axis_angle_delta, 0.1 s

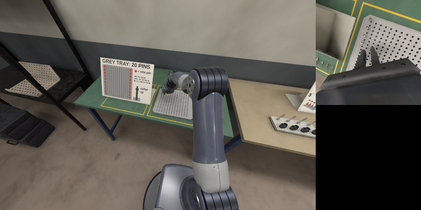R 639 266 70, 29 28 -92, 62 -79 -5, 16. Base. Camera 16 173 665, 62 16 -77, 25 -97 0

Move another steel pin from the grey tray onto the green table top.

position: 0.8 2.8 -0.7; rotation: 0.29 -0.67 0.69 8.0
base: 0.0 0.0 0.0
